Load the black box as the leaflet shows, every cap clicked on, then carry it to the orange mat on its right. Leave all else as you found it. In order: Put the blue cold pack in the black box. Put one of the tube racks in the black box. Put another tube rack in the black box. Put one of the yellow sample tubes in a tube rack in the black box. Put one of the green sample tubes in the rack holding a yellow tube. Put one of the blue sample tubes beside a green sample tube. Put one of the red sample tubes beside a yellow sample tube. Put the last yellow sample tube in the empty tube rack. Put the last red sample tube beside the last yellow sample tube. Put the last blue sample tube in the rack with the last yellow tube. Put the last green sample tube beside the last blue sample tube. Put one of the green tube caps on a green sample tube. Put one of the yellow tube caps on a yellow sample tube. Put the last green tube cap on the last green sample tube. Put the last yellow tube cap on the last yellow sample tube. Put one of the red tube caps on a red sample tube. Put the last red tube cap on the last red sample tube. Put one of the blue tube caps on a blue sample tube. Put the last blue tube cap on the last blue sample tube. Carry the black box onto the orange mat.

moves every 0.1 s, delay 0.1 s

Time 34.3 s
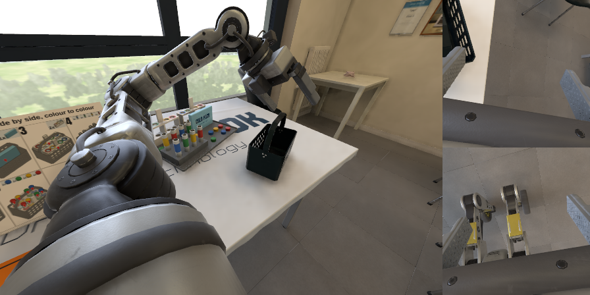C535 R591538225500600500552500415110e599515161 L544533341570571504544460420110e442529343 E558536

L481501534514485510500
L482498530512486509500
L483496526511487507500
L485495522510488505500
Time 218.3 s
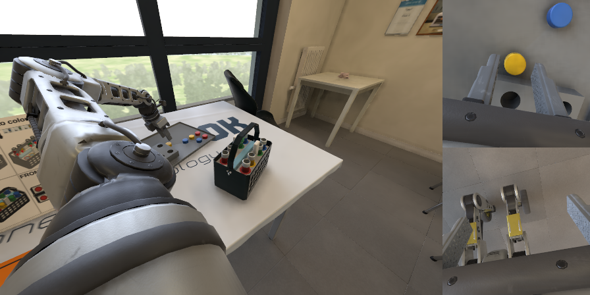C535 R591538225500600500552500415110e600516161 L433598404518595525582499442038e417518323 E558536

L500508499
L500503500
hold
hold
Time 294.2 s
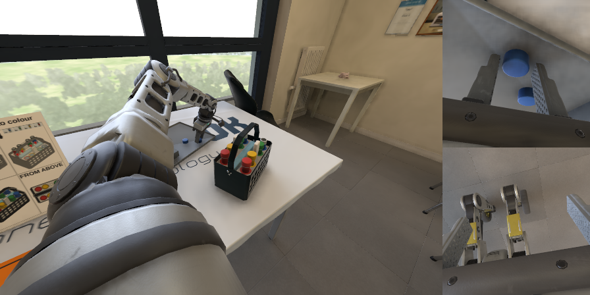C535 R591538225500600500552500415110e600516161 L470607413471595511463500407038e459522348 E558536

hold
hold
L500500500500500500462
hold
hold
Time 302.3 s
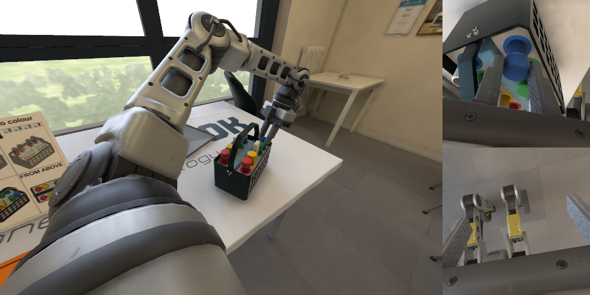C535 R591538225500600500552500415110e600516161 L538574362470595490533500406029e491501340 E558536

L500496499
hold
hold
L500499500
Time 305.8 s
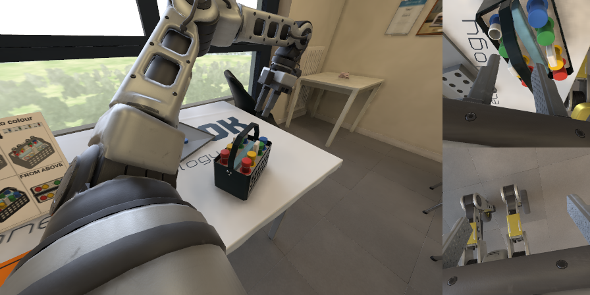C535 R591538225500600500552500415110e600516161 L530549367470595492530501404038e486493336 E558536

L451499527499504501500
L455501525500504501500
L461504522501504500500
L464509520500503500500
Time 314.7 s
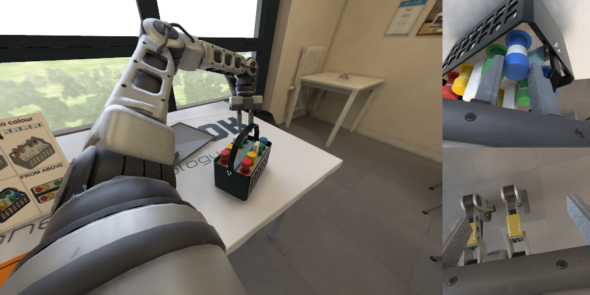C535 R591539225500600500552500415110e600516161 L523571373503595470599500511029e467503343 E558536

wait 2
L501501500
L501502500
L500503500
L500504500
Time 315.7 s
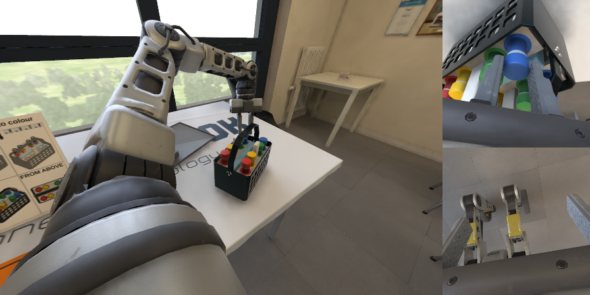C535 R591539225500600500552500415110e600516161 L523574373503595470599500511029e468504344 E558536

L500501500
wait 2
L500501500
hold
L500503500500500501500
L499504501
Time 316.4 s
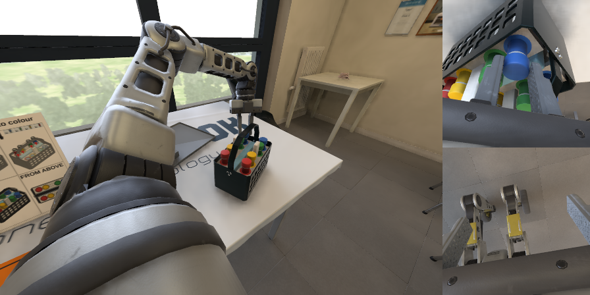C535 R591539225500600500552500415110e600516161 L523574373503595470599500511029e468504344 E558536

L499505501
L500506500
L500507500
L499508500
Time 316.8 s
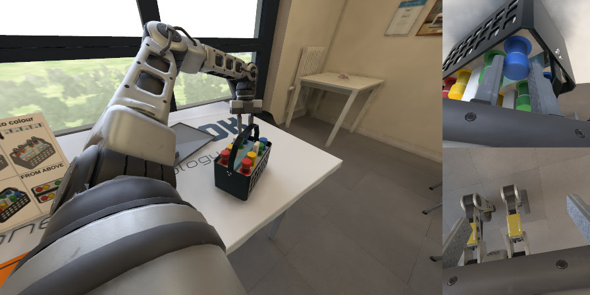C535 R591539225500600500552500415110e600516162 L523575373503595470599501511029e468504344 E558536

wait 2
L498506500
L498504501
L498501501
L499498501
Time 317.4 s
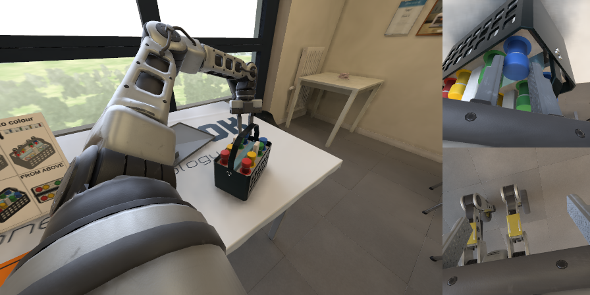C535 R591539225500600500552500415110e600516161 L523574373503595470599500511029e468504344 E558536

L499496500
L500495500
hold
hold
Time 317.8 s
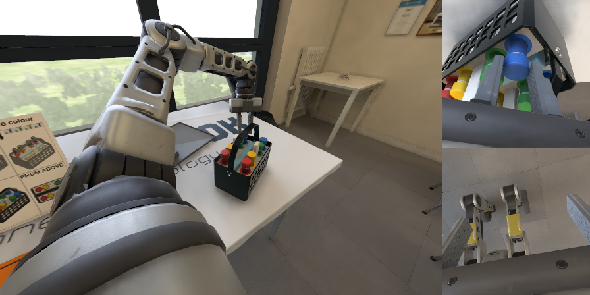C535 R591539225500600500552500415110e600516161 L523573373503595470599501511029e468504344 E558536

hold
L500501500
L500503500
L500504500
hold
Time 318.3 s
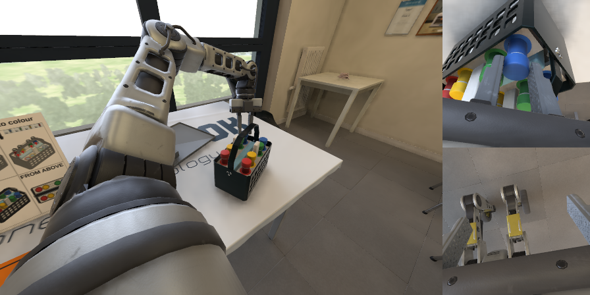C535 R591539225500600500552500415110e600516161 L523574373503595470599501511029e468504344 E558536

L500502500
hold
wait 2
L499500500500500500515
L499500500500500500505
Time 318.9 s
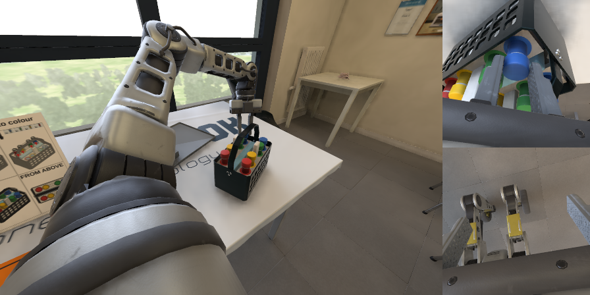C535 R591539225500600500552500415110e600516161 L523574373503595470599501511029e468504344 E558536

hold
hold
hold
hold
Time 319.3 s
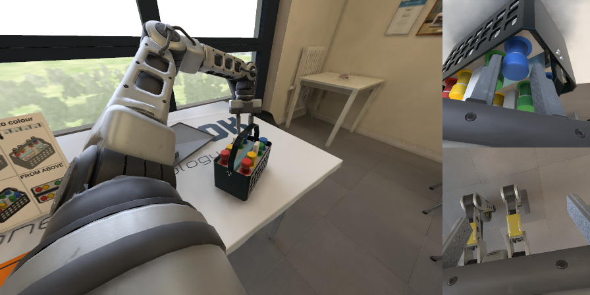C535 R591539225500600500552500415110e600516161 L522574373503595470599501511034e468504344 E558536

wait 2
L501498500
L501494500
L500486502
L499478505
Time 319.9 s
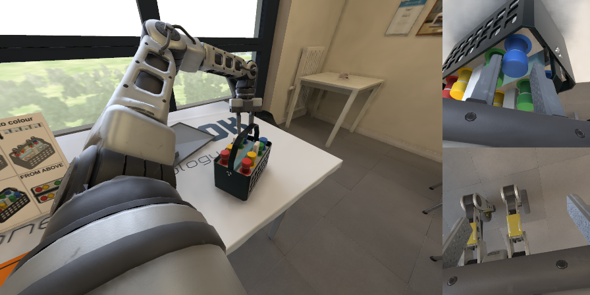C535 R591539225500600500552500415110e600516161 L523573373503595470599501511034e468504344 E558536

L498472505501502500500
L497469504502506500500
L495468500504510499500
L494471495506513498504
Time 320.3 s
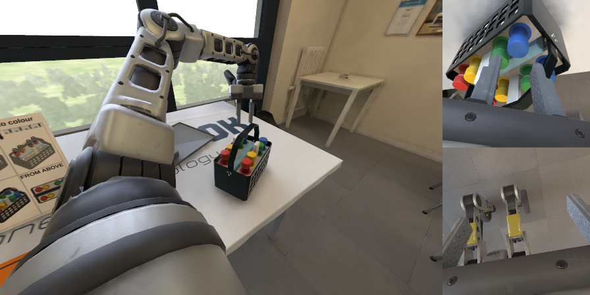C535 R591539225500600500552500415110e600516161 L522562375502596471600500507034e468500342 E558536

L493480490507515498500
L494489486507516499500
L497494481506515499500e481498495
L500495476506515498500
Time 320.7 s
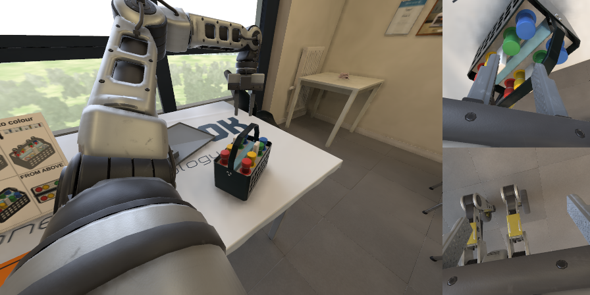C535 R591539225500600500552500415110e600516161 L519553370499598482599498483038e462496339 E558536

L502495474506515498500
L503496473506515498500
L504498476506515499500
L503499480506514499500
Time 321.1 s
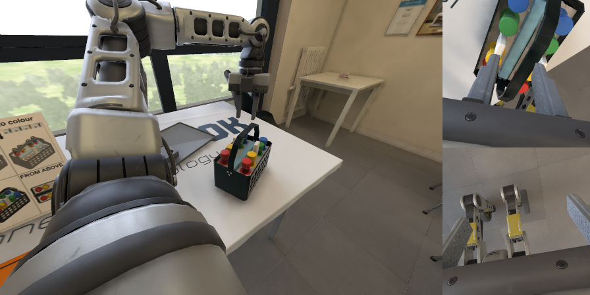C535 R591538225500600500552500415110e600516161 L520551359499600492592498461038e454495337 E558536

L502503484505512498500
L501507488504509498500
L501508493502506499500
L501507496501504500500
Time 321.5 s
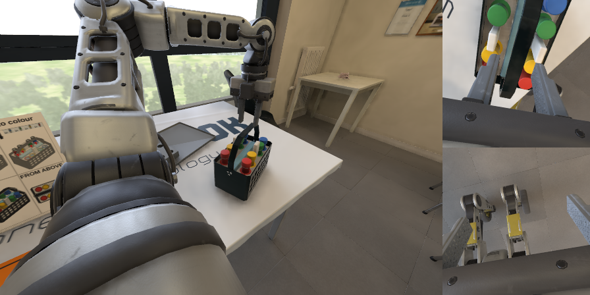C535 R591538225500600500552500415110e600516161 L521553353500600499585499447038e451494335 E558536

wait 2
L500500500
hold
L500501500
L500506500
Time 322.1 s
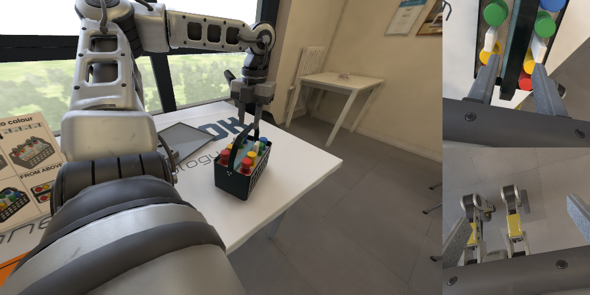C535 R591539225500600500552500415110e600516161 L521554352500600500583500445038e450495336 E558536

L500513500
L500520501
L500523501
L500519500
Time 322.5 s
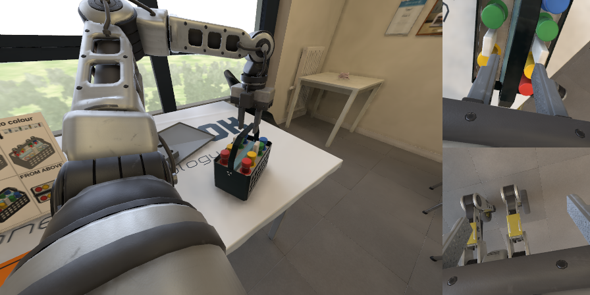C535 R591539225500600500552500415110e600516161 L521559352500600500583500445038e451496337 E558536

L500513499
L500506499
hold
L500500500
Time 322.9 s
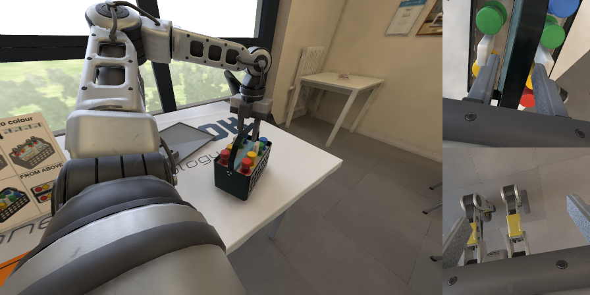C535 R591539225500600500552500415110e600516161 L521565352500600500583500445038e451498338 E558536

hold
L500500500500500500462
hold
hold
hold
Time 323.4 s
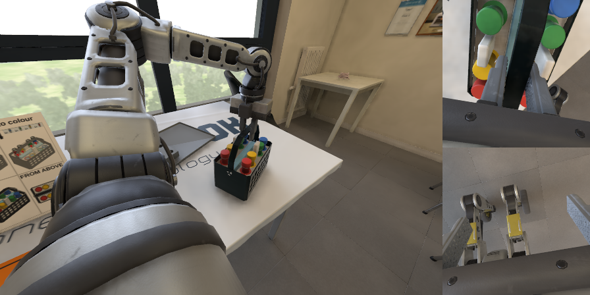C535 R591538225500600500552500415110e600516161 L521565352500600500583500445019e451498338 E558536

hold
hold
L500498500
L500496501
L500493501
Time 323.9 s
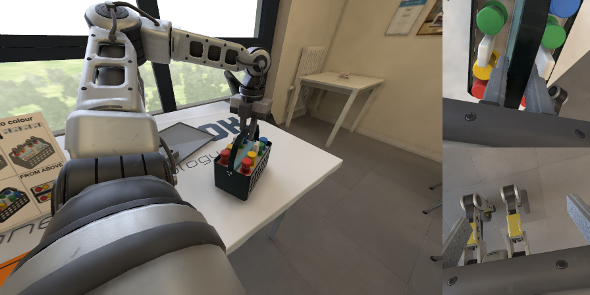C536 R591538225500600500552500415110e600516161 L521565352500600499583500445019e451498338 E558536

L500489500
L501484499
L501481499
L501476500
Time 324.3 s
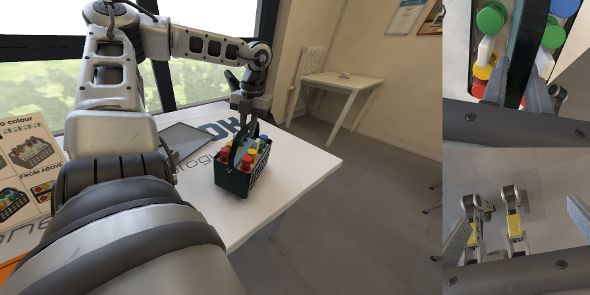C536 R591538225500600500552500415110e600516161 L521562352500600499583500445019e451497337 E558536

L500475500
L501479500
L500485499
L500490499
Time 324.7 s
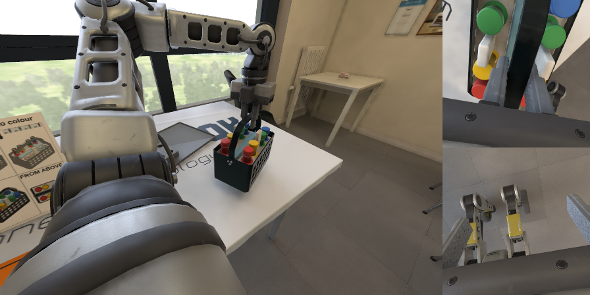C536 R591538225500600500552500415110e600516161 L521554352500600499583500445019e451495335 E558536

hold
hold
hold
B498500500
B494500500
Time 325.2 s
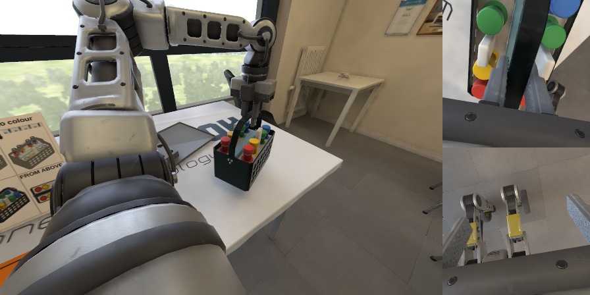C536 R591538225500600500552500415110e600516161 L521553352500600500583500445019e451494335 E558536

B487500500
B480500501
B474500501
B468500501
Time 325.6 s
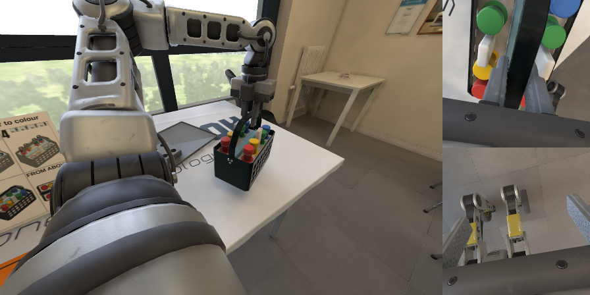C536 R591539225500600500552500415110e599516161 L521553352500600499583500445019e450494335 E558536

B462500501
B456500502
B451500502
B447500502
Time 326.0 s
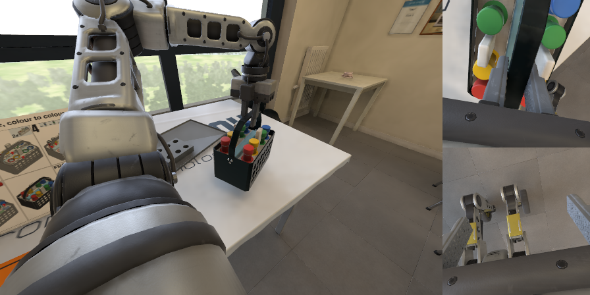C536 R591539225500600500552500415110e600516161 L521553352500600499583500445019e450494335 E558536

B442500502
B438500502
B434500502
B432500503
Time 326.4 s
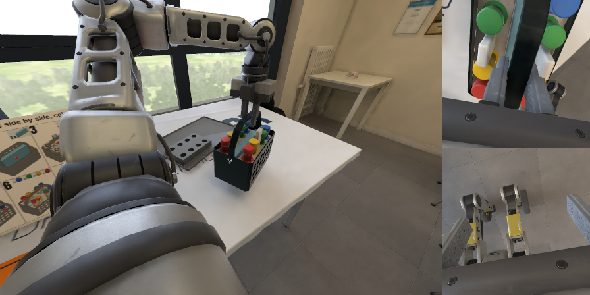C536 R591539225500600500552500415110e600516161 L521553352500600499583500445019e450494335 E558536

B429499503
B427499503
B426500502
B426500502
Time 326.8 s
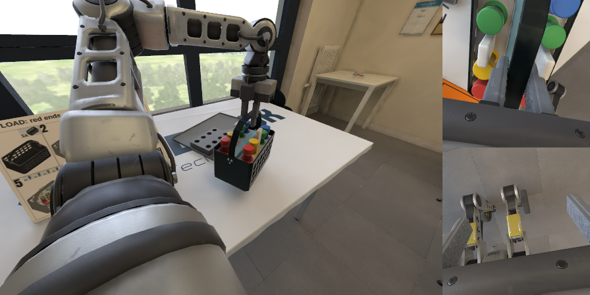C536 R591539225500600500552500415110e600516161 L521553352500600499583500445019e450494335 E558536

B426500502
B426500503
B427500503
B429500503
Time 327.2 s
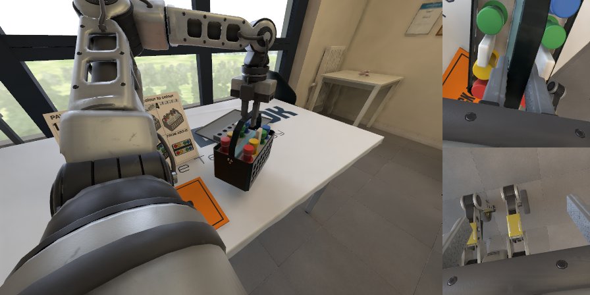C536 R591539225500600500552500415110e600516161 L521553352500600499583500445019e451494335 E558536

B432500502
B435500502
B439500502
B442500502
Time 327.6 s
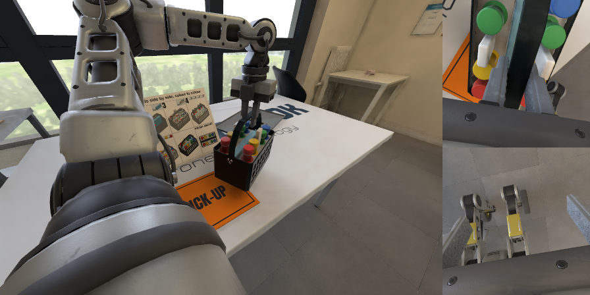C536 R591538225500600500552500415110e600516161 L521553352500600499583500445019e451494335 E558536

B447500502
B451499502
B457499502
B463500501
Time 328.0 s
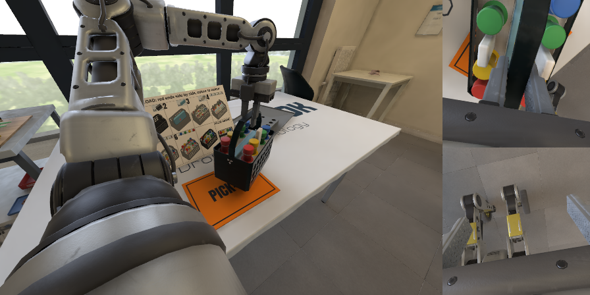C536 R591538225500600500552500415110e600516161 L521553352500600499583500445019e451494335 E558536

B469501501
B475500501
B481500501
B487500500
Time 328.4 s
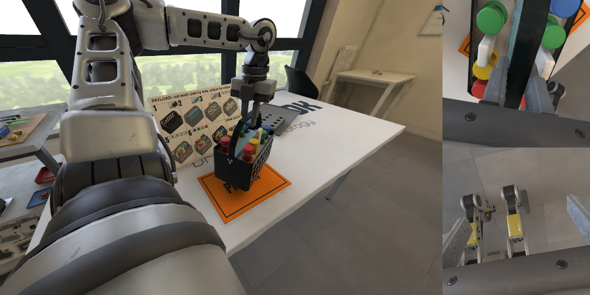C536 R591538225500600500552500415110e600516161 L521553352500600499583500445019e451494335 E558536

hold
hold
hold
hold
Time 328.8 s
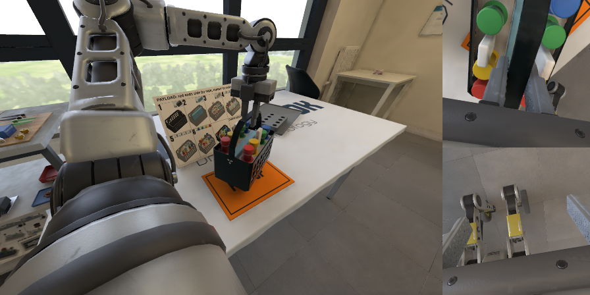C536 R591538225500600500552500415110e600516161 L521553352500600499583500445019e451494335 E558536

hold
hold
hold
L501498498500503500500
L503499497500506500500
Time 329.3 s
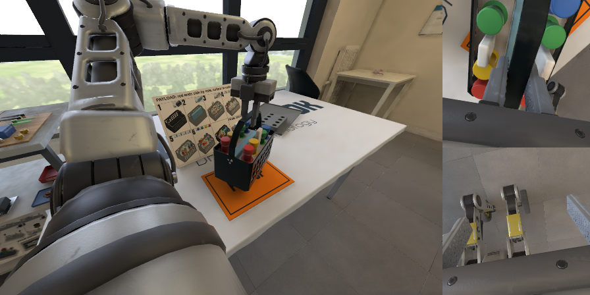C536 R591539225500600500552500415110e600516161 L521553352500600499583500445019e451494335 E558536

L504501495500508500500
L505502493500510500500
L505503493500511500500
L504503494500511500500
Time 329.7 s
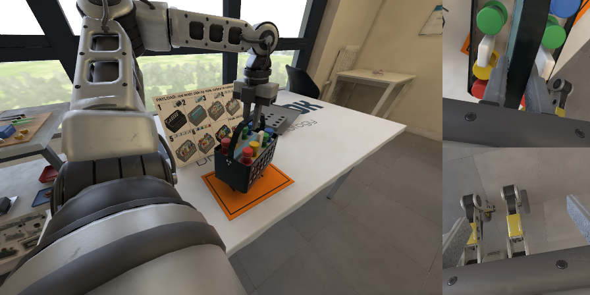C536 R591538225500600500552500415110e600516161 L522555350500600500576500436019e452494335 E558536

L503504495500511500500
L502504494500511500500
L502504495500511500500
L502503497500511500500
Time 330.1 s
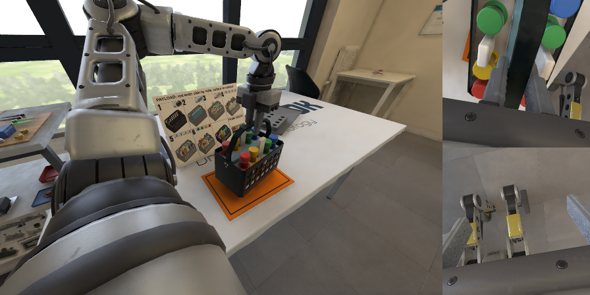C536 R591538225500600500552500415110e600516161 L524558348500600499565500424019e453495336 E558536

L502503498500511500500
L502504498500510500500
L501504498
L500504499
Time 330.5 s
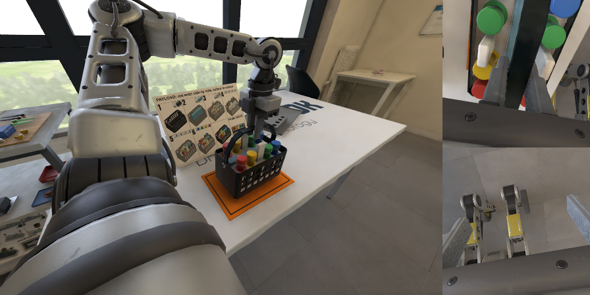C536 R591538225500600500552500415110e600516161 L525561347500600500551500414019e454496337 E558536

L500504499500500500500
L500503499
L500502500
L499501500
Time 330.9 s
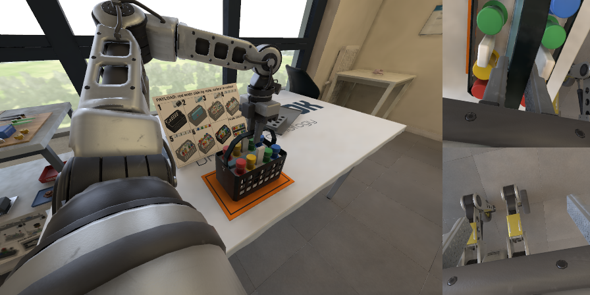C536 R591539225500600500552500415110e600516161 L525564347500600500550499413019e454497338 E558536

L499502500
hold
hold
L499505500500500500519
L499504500
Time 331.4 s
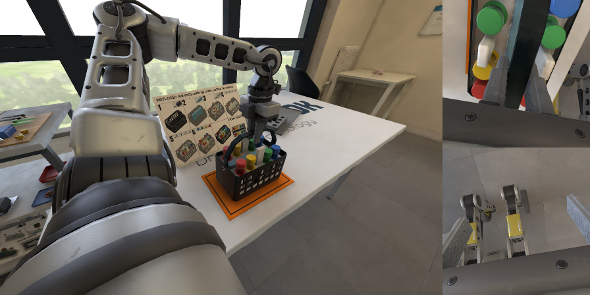C535 R591539225500600500552500415110e600516161 L525564347500600500550500413021e454497338 E558536

L499501500
L500498500
L500498500
L500497500
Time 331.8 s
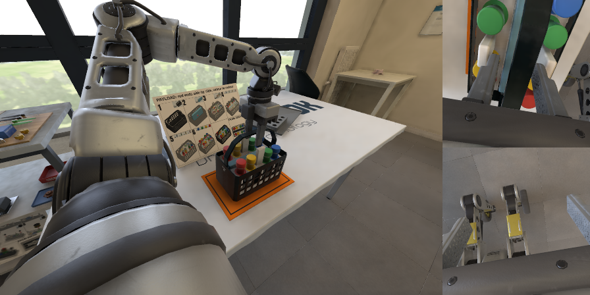C535 R591539225500600500552500415110e600516161 L525565347500600499550500413038e454498338 E558536

L500494500
L500490500
L500481500
L500471500500500500540
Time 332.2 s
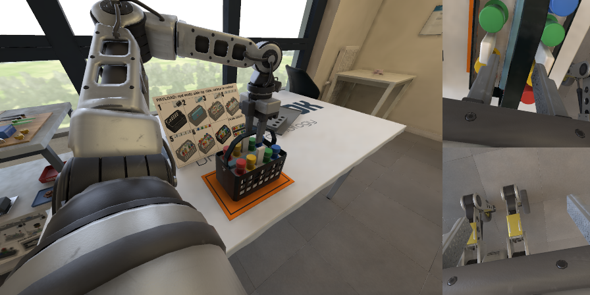C535 R591539225500600500552500415110e600516161 L525561347500600499550499414038e454497338 E558536

L501465500500500500540
L503462501500500500540
L509460504500500500534
L516460507
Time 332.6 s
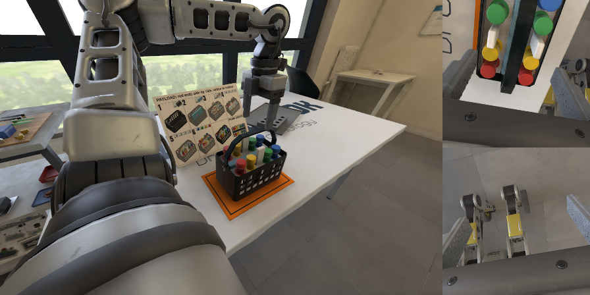C535 R591539225500600500552500415110e600516161 L526546348501600500550499413100e454492335 E558536

L521464509
L525468510
L530472512
L534476514e543494496
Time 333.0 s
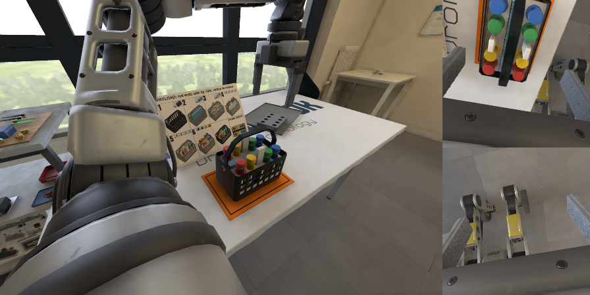C535 R591539225500600500552500415110e600516161 L535531352500600499550499414110e465485331 E558536

L530483512e538501500
L522490508e528505502
L512495505
hold
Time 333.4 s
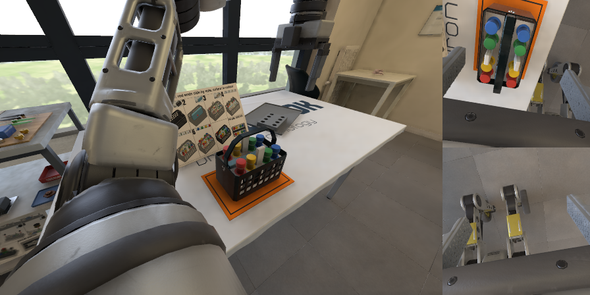C535 R591538225500600500552500415110e600516161 L547524356500600499550499413110e480484330 E558536

hold
hold
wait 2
L500499501
hold
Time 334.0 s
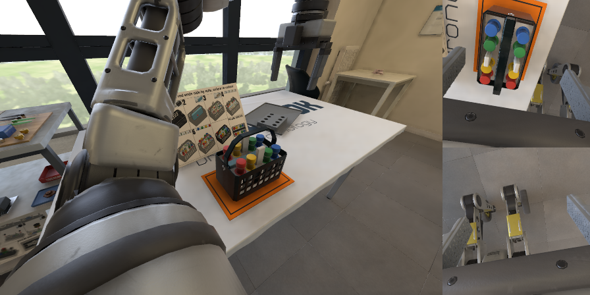C535 R591538225500600500552500415110e600516161 L547524356500600499550499414110e481484330 E558536

hold
hold
hold
hold
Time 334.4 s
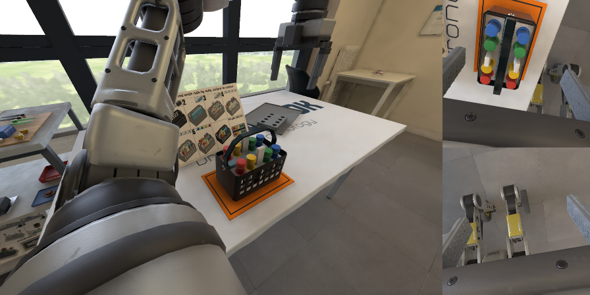C535 R591538225500600500552500415110e600516161 L547524356500600499550499414110e481484330 E558536

hold
hold
hold
hold
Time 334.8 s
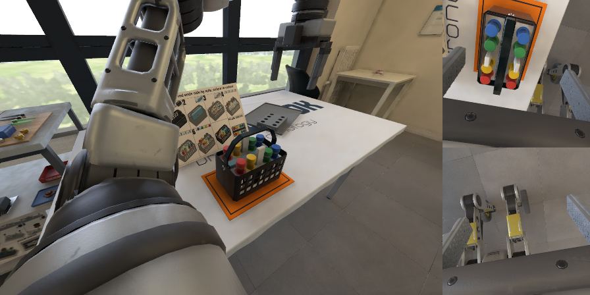C535 R591538225500600500552500415110e600516161 L547524356500600499550499414110e481484330 E558536

done
